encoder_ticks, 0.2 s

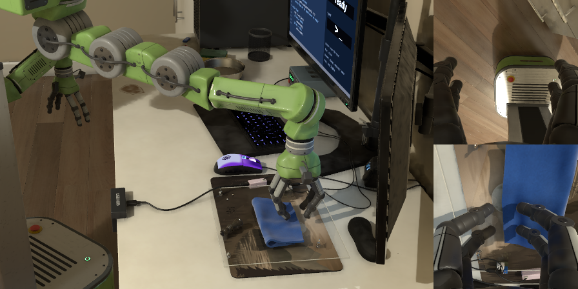R joints 84 85 -9 21 139 114 -76, 134 -856 776, -5 -5 -100, -69 72 0, 30, tips 18 -23 146, 18 22 146, -18 23 146, -18 -23 146. L joints -7 -30 45 98 118 151 -145, 369 161 594, 0 0 -100, 0 -100 0, 126, tips 18 74 147, 18 -74 147, -18 -74 147, -18 74 147. Torso joints 468. Camera -916 -1382 1605, 71 50 -50, 59 -81 2
3006,3012,1942,2285,3631,3348,1185,30,18,-23,146,18,22,146,-18,23,146,-18,-23,146,1970,1710,2564,3163,3388,3760,394,126,18,74,147,18,-74,147,-18,-74,147,-18,74,147,468

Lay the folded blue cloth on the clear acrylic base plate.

3006,3018,1930,2278,3639,3331,1194,30,18,-23,147,18,22,146,-18,23,146,-18,-24,146,1970,1710,2564,3163,3388,3760,394,126,18,74,147,18,-74,147,-18,-74,147,-18,74,147,468
